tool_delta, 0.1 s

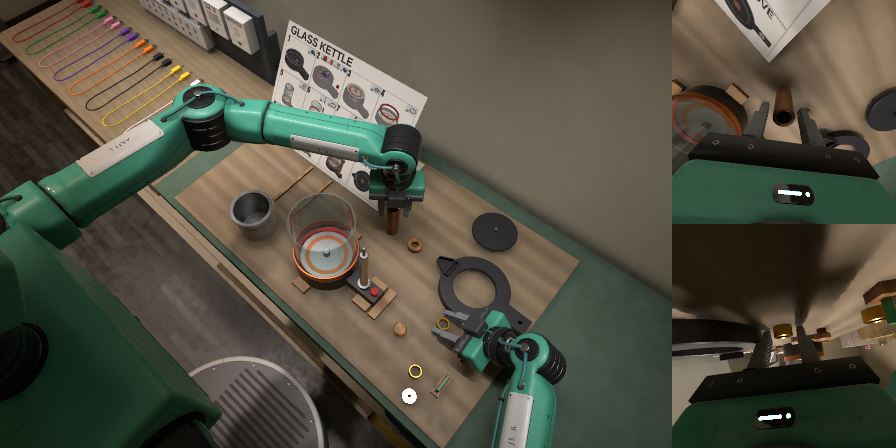R 176 888 276, -58 64 50, -66 0 -75, 36. L 83 816 515, 0 100 0, 100 0 -8, 43. Base. Camera 916, -5 86 51, 100 6 0

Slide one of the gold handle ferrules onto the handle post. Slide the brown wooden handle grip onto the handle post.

R500500500500500500464 L500499499500500500460 B500500500
